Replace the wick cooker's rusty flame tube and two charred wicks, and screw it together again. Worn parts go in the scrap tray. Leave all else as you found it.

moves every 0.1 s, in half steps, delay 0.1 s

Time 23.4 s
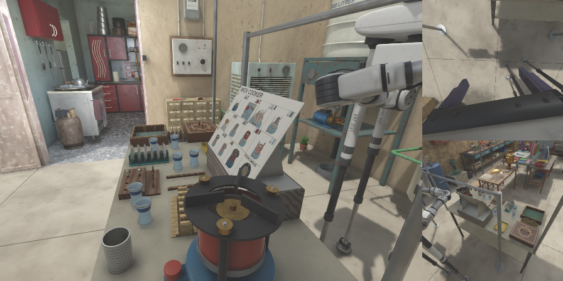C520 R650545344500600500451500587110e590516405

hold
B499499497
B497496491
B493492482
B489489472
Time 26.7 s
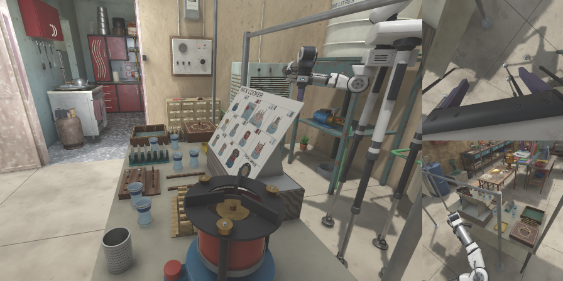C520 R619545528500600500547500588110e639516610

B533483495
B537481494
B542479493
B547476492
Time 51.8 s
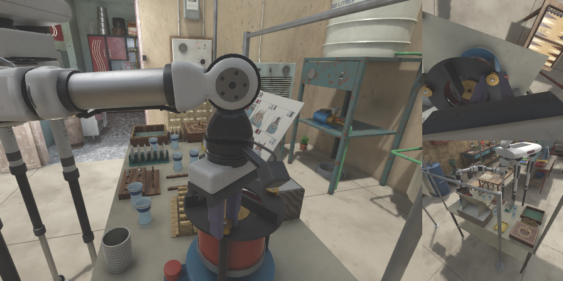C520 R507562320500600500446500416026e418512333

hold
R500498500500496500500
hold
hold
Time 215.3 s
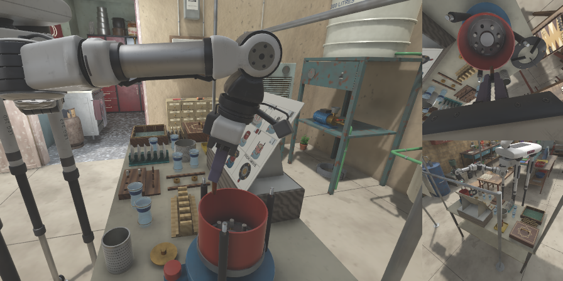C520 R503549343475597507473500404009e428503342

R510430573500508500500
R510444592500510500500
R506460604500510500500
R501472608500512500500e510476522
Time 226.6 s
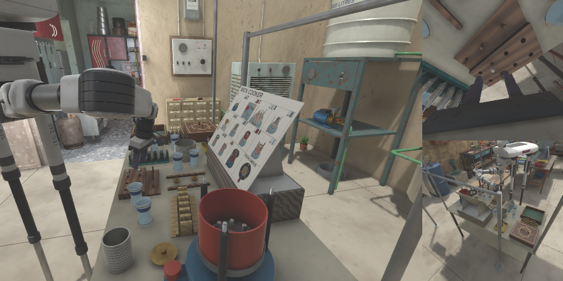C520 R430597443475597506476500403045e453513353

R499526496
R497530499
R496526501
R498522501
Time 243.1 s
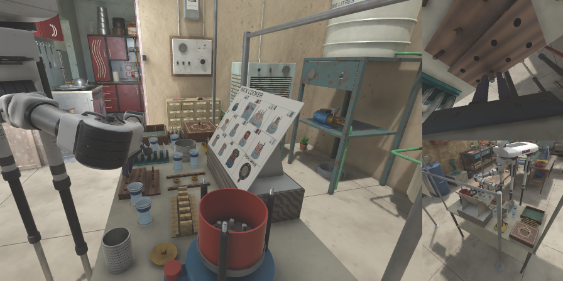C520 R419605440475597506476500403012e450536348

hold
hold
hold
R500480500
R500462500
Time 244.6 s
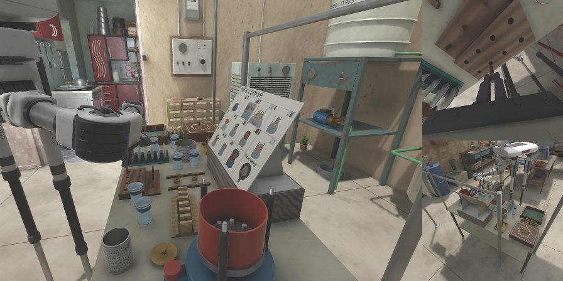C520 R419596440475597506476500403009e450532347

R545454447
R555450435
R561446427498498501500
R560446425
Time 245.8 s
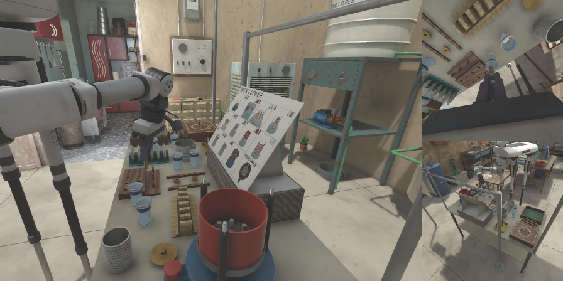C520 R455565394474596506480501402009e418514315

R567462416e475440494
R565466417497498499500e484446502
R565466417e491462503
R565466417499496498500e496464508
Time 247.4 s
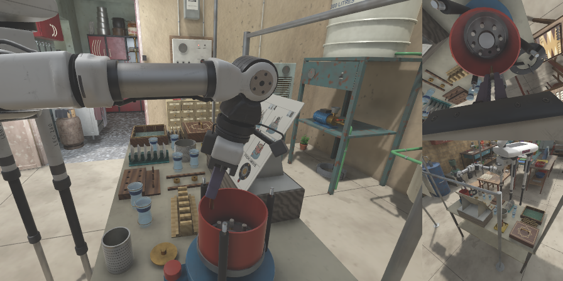C520 R502562342474596504485500401009e428507323

R498578501
R500556500
R500530500
hold
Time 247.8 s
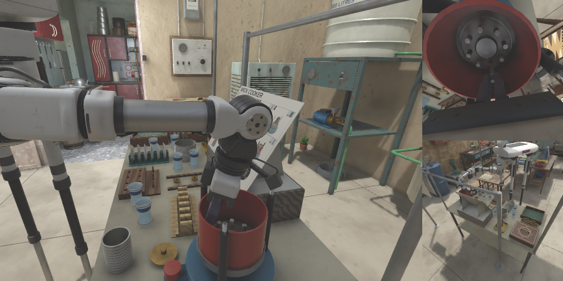C520 R501578342474596504485500401009e428515322

hold
hold
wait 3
R504506501
R506512500
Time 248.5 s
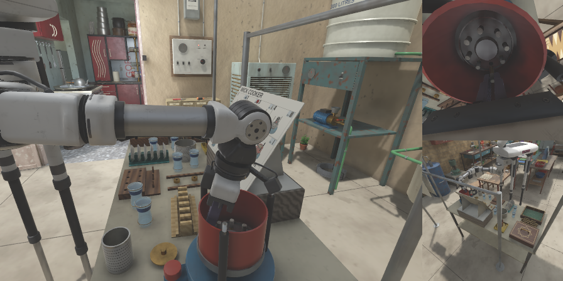C520 R502579342474596504485500401009e428515322

R504518501499500498500
R503520501
R502514499
hold
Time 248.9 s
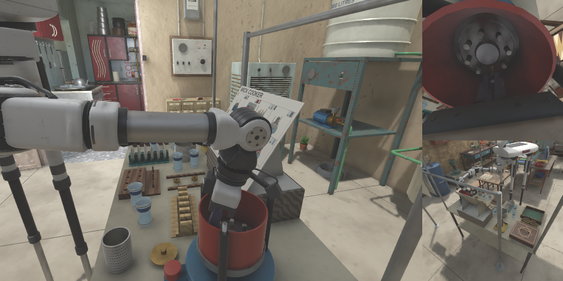C520 R502582342475597503485500401009e429517323

R500502500
hold
R500502500
R500512500
R500526500
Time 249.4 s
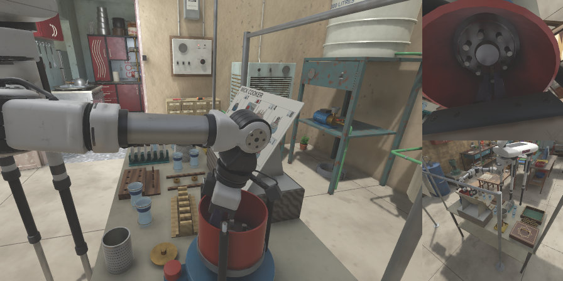C520 R502583342475597504485500401009e429518323

R499530498
R499526498
hold
hold
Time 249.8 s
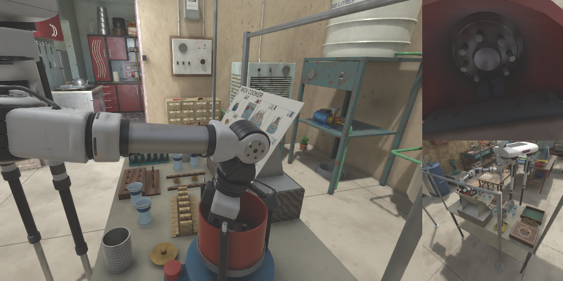C520 R502588342475597504485500401009e429520322

hold
R499502498
R499498498
hold
hold
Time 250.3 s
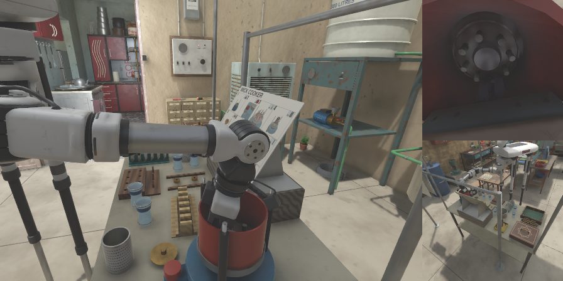C520 R502588342475597504485500401009e429520322

R499496498
hold
hold
R499498498
R499500498500500500514
R499502498500500500509
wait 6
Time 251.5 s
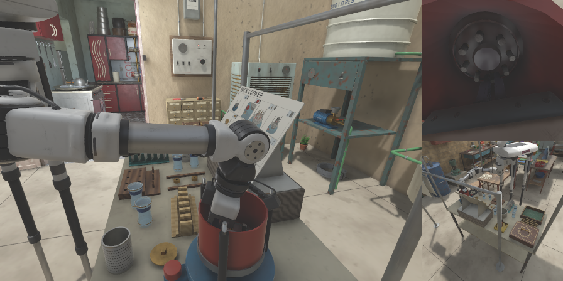C520 R502588342475597504485500401012e429520322

hold
hold
R499476503
R501450502
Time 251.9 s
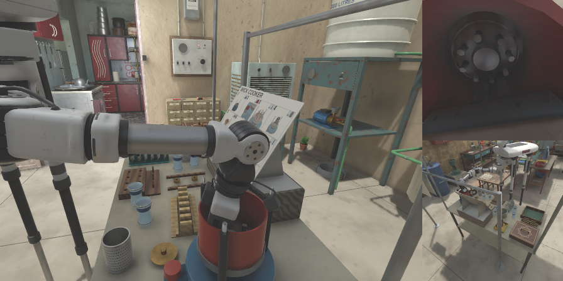C520 R502586342475597504485500401018e429519322

R508430499
R516422496499502498500
R523406494499506496500
R525394493496510495500
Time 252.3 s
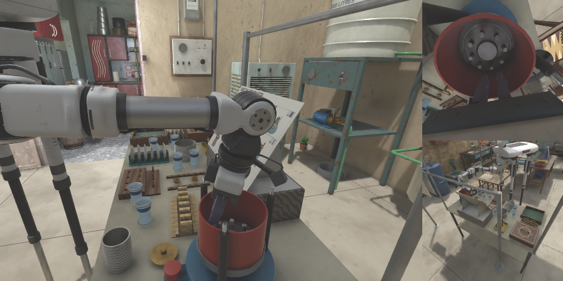C520 R505570341476597504483500401018e430511324

R511392496496512495500
R490400497495512493540
R465418498497512492540
R443440502498512494540
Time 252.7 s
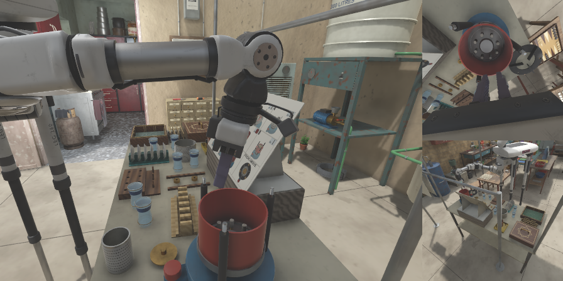C520 R505550340481598502476498403018e429503325

R418468504498512494540e420466455
R400492505498512494540e400474447
R391516506498514494534e393488447
R391532510497514492500
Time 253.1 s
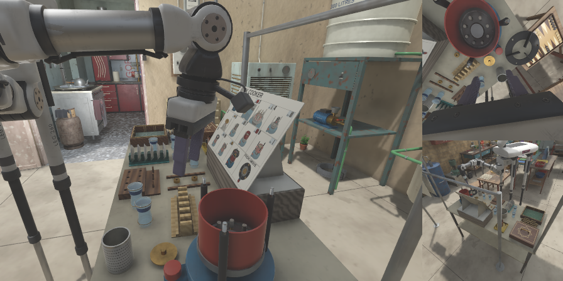C520 R487545341486599502467497406058e412495316

R398546512497514492500
R404556512500514494500
R413568513500514494500
R419580512500514494500
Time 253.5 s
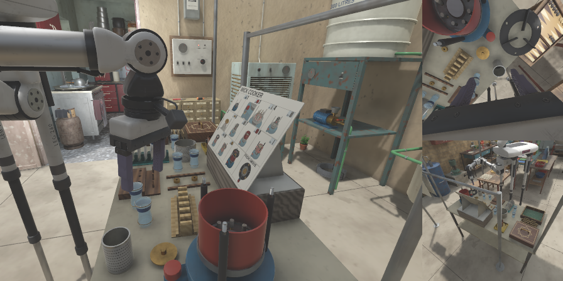C520 R466555344492600501457497410078e390496308

R428590512500514494500
R438596510499514492500
R452598509500512494500
R464596507500510494500
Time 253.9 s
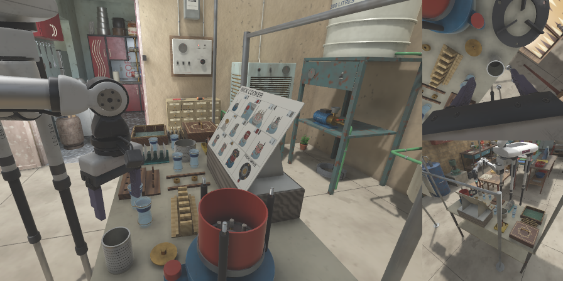C520 R451574347498600500448499415078e375504304

R478578504
R486554503
R494528500500502500500
hold
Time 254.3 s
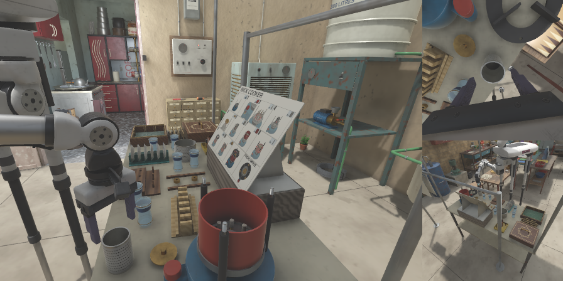C520 R447589348500600500445500416078e371511303

hold
hold
hold
R498512501
R497526499
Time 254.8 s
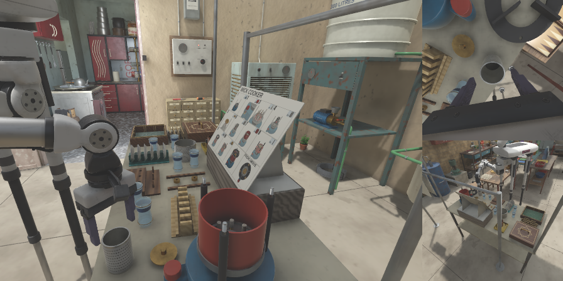C520 R447590347500600500444500417078e371512302

R500546500
R502556499
R502540499
R500514500
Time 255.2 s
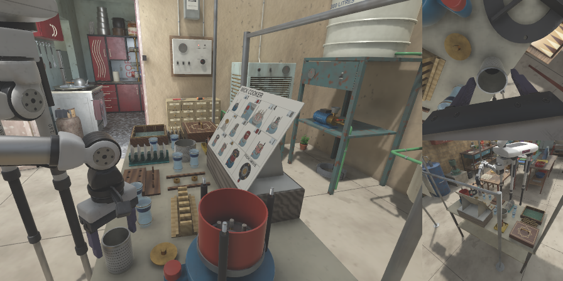C520 R447599347500600500444500417078e372516302

hold
R500500500500500500460
R500500500500500500460
R500500500500498500460
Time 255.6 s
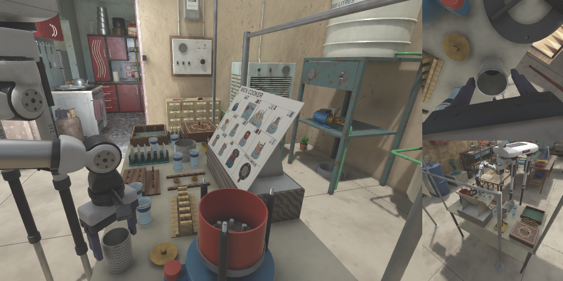C520 R447600347500600500444500417075e373517302

R500500500500500500460
R500500500500500500490
R500500500500500500490
R500500500500500500490
hold
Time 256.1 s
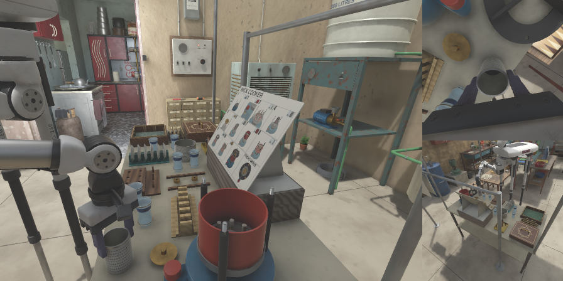C520 R447600347500600500444500417060e373517302

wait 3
R500486500
R500472500
R501464502
R501466502
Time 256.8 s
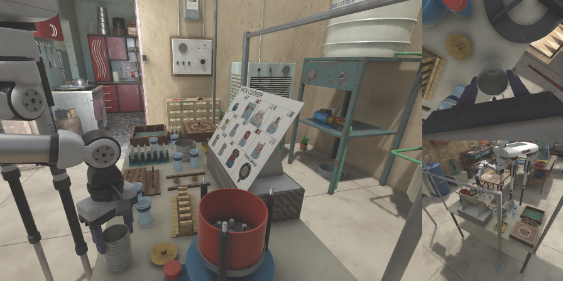C520 R447595347500600500444500417060e372515302

R500478500
hold
hold
hold
R512480498500506500500
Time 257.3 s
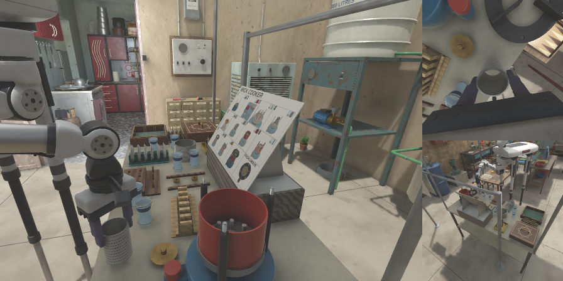C520 R447592347500600500445500417060e372513302

R525456493500514500500
R540436487500530500500
R548424487500548500500
R555416486500562500500
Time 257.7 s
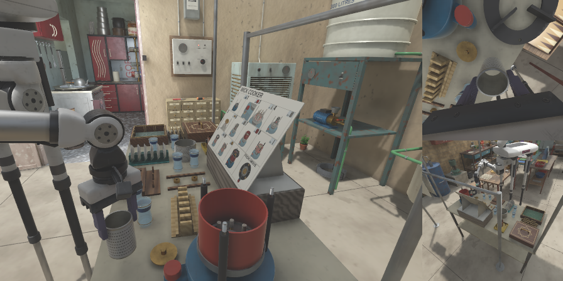C520 R452585346500600500435500424060e374509303

R557412486499570498500
R560412483499572498500
R561414482500572500500
R569418484500570500500
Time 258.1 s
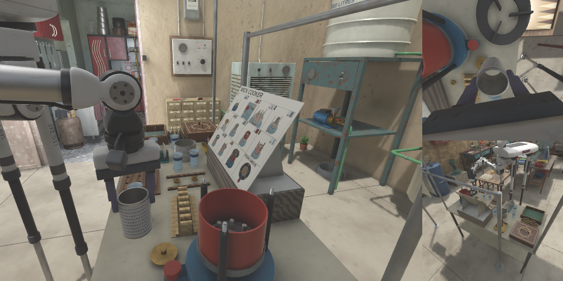C520 R464566342500600500407500464060e381499306

R573422484500570500500e557482517
R580430486500572500500e564492519
R587440487500572500500
R593452494497572499500
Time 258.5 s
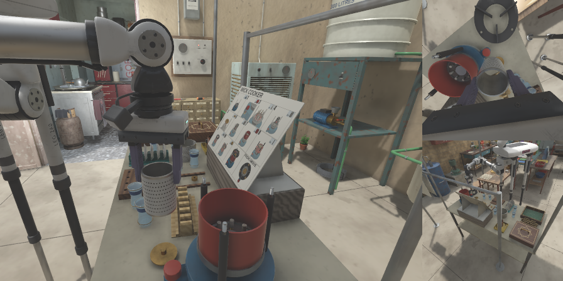C520 R482548338499600501403499522060e398492311

R598466500497570499500e587494539
R599490504499568498500e592520537
R599514509499564498500e589526540
R583530512499548498500
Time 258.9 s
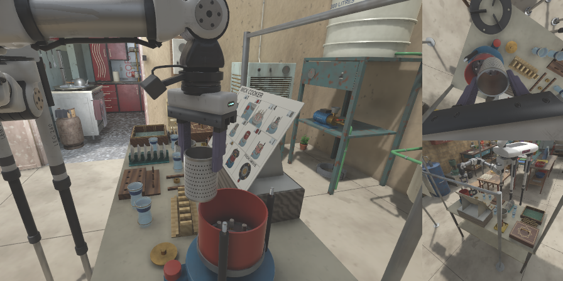C520 R500542338500600501422499563060e412492318

R561538514499530498500
R532548507
R513556502500504500500
R502566499
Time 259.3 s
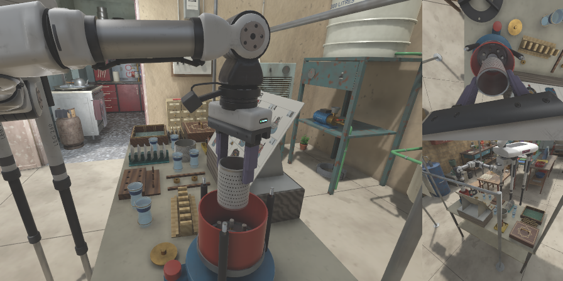C520 R513549340500600500441500580060e424497324

R500572500
R500564500
R498548501
R498524501
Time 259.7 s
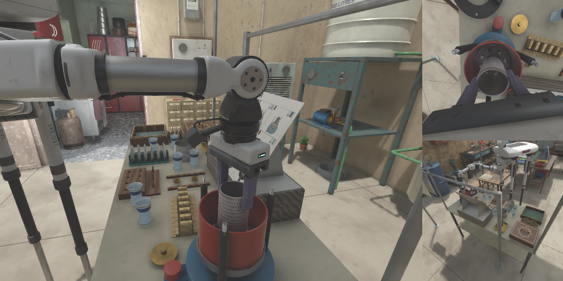C520 R514565340500600501441499581060e425505322

R498508501
hold
R500500500
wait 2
R500514500
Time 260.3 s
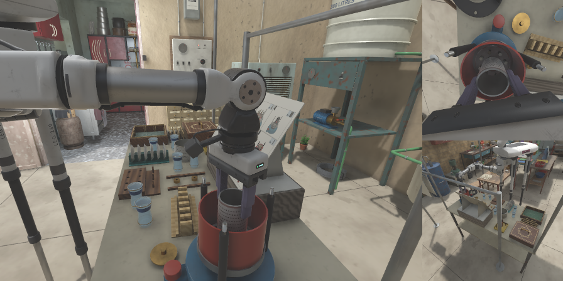C520 R513567340500600501441499581060e425505321

R497530499
R497534499
R499526498
R500522500
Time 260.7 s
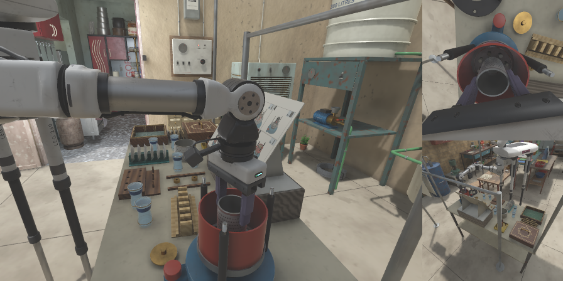C520 R513572340500600501441499581060e425507321

R501518502
R500512500
hold
hold
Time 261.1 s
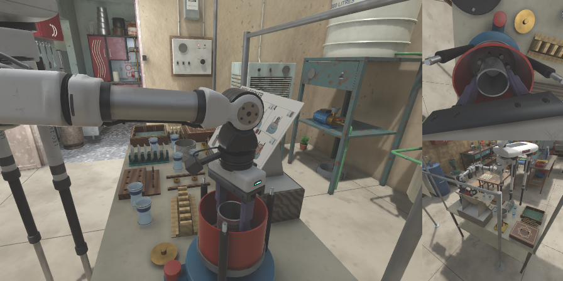C520 R513575340500600500441500581060e425509321

R500504500500500500518
hold
hold
hold
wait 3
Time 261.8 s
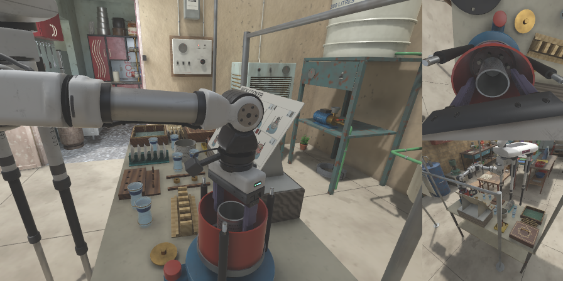C520 R513576340500600501441499581078e425509320

hold
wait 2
R499476498
R499454498
R501450504
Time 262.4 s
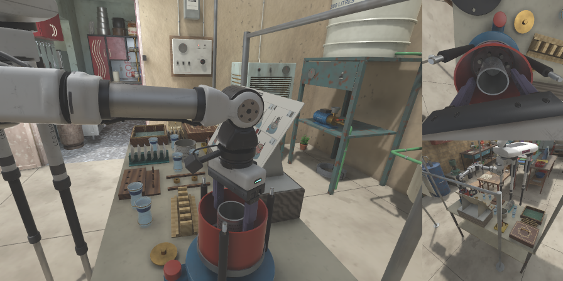C520 R513572340500600500441500581078e425508320

R502460516500500500488
R502462540498498501500
R500462564500494500500
R495466585500490500500
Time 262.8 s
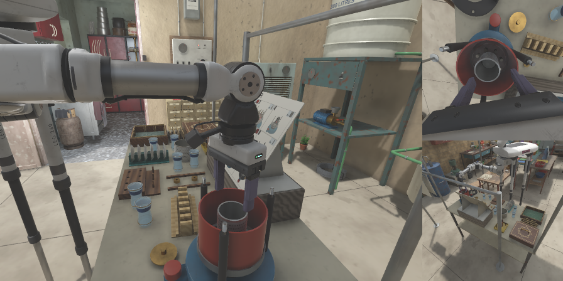C520 R513563346500600500440500580070e425503322

R489472598500486500500
R485484605500484500500
R481492607500482500500
R476502609500482500500
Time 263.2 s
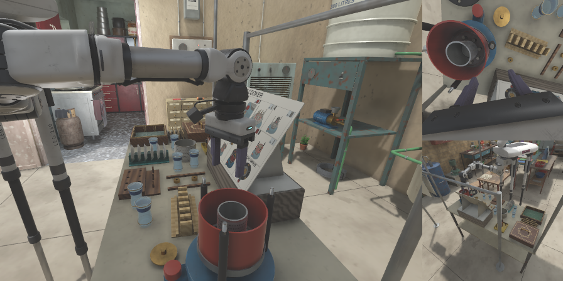C520 R511558369500600500431500572066e430499328

R470508611501482502500
R466512610501482502500
R465512609502482499500
R464516605502482499500
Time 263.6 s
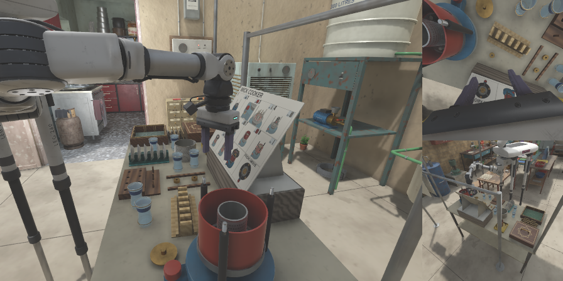C520 R505560390500600500423500563066e434498332

R463520603500480500500
R464526605500480500500
R464528605500482500500
R465528602501482502500
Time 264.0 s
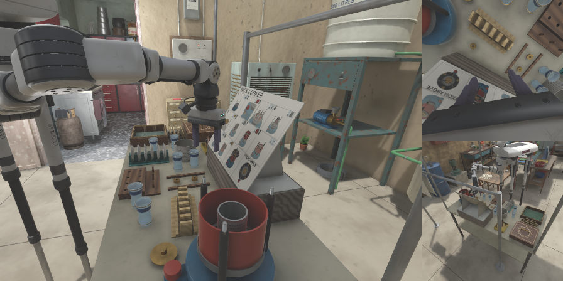C520 R498565412500600500414501552066e441499340

R465526602501482502500
R460528602502482499500
R459530602502482499500
R460528602500482500500
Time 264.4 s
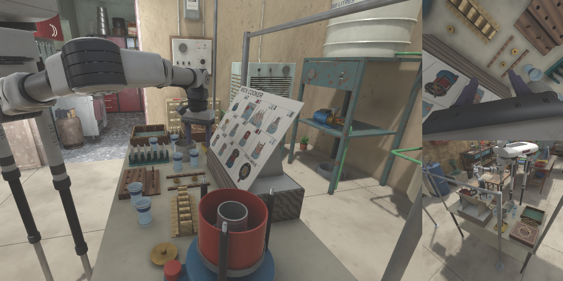C520 R490571434500600500408500540066e450501352

R462526601500482500500
R466526604500480500500
R469528607502482499500
R469528607502482499500
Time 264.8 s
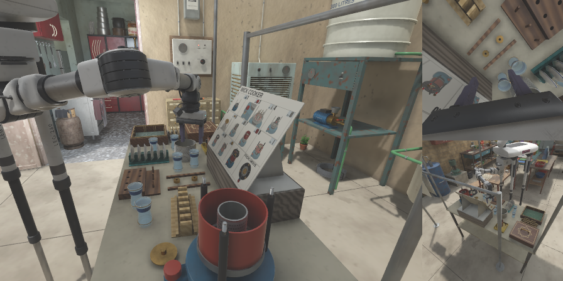C520 R483576457500600500404500527066e457504368

R468528605500482500500
R467528603500482500500
R467532603502482499500
R471534600502486499500
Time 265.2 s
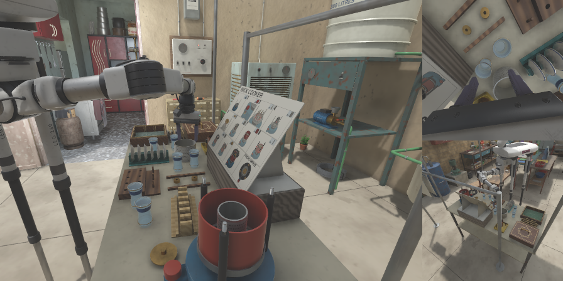C520 R476583479500600500401500514066e461509389

R473532595500490500500
R481526575500492500500
R488520553
R494512525
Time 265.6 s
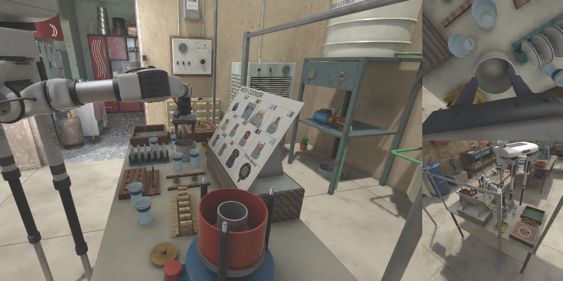C520 R472589497499600499400499506066e460515408

hold
R500500500
hold
hold
R501510502
